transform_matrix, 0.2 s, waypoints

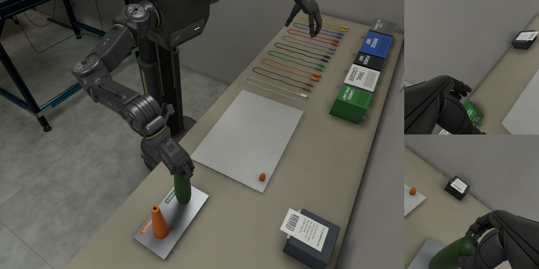R 600 -478 188, 2 5 -100, 100 5 2, 31, tips 11 16 104, 20 59 105, 5 61 105, -8 36 47, -18 35 43. L 565 107 371, 0 0 -100, -100 0 0, 81, tips 13 10 103, 18 -89 104, 3 -90 105, -11 -90 102, -24 -88 86. Base. Camera 951 -752 828, -47 47 -75, 71 70 0
right matrix: -0.046 0.999 0.016 0.600 0.998 0.045 0.048 -0.478 0.047 0.019 -0.999 0.188; gripper: 0.031; thumb: 0.011 0.016 0.104; index: 0.020 0.059 0.105; middle: 0.005 0.061 0.105; ring: -0.008 0.036 0.047; little: -0.018 0.035 0.043
left matrix: 0.001 -1.000 -0.002 0.565 -1.000 -0.001 0.002 0.107 -0.002 0.002 -1.000 0.371; gripper: 0.081; thumb: 0.013 0.010 0.103; index: 0.018 -0.089 0.104; middle: 0.003 -0.090 0.105; ring: -0.011 -0.090 0.102; little: -0.024 -0.088 0.086
base: 0.000 0.000 0.000

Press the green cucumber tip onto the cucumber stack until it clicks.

right matrix: -0.046 0.999 0.017 0.600 0.998 0.045 0.048 -0.477 0.048 0.019 -0.999 0.188; gripper: 0.035; thumb: 0.011 0.015 0.104; index: 0.020 0.061 0.105; middle: 0.005 0.063 0.105; little: -0.018 0.035 0.042
left matrix: 0.001 -1.000 -0.001 0.566 -1.000 -0.001 0.001 0.107 -0.001 0.001 -1.000 0.371
